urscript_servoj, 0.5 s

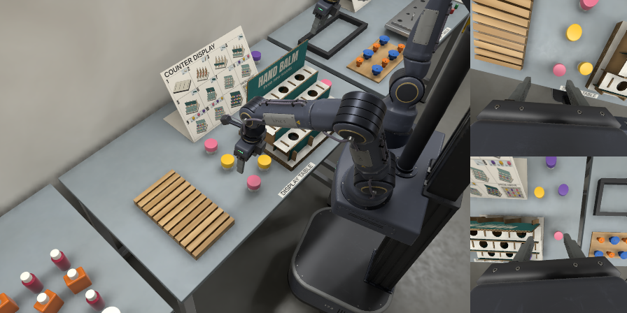R joints -7 4 -13 95 -21 69 6, 435 -336 328, 20 -3 -98, -15 -99 0, 61. L joints 18 14 16 109 -29 55 8, 423 280 204, 8 0 -100, -8 -100 -1, 72. Torso joints 582. Base. Camera 97 983 1183, 29 -56 -78, -89 -46 0
servoj([-0.1286, 0.0670, -0.2327, 1.6511, -0.3607, 1.1991, 0.1085]) # right
rq_move(114) # right
servoj([0.3113, 0.2449, 0.2799, 1.8955, -0.5100, 0.9667, 0.1442]) # left
rq_move(89) # left
set_torso([0.582])
set_base([0.000, 0.000, 0.0000])

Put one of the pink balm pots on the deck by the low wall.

servoj([-0.1287, 0.0655, -0.2326, 1.6522, -0.3608, 1.1993, 0.1084]) # right
servoj([0.2492, 0.4710, 0.2412, 1.9812, -0.6603, 0.8033, 0.2026]) # left
set_base([0.000, 0.000, 0.0005])
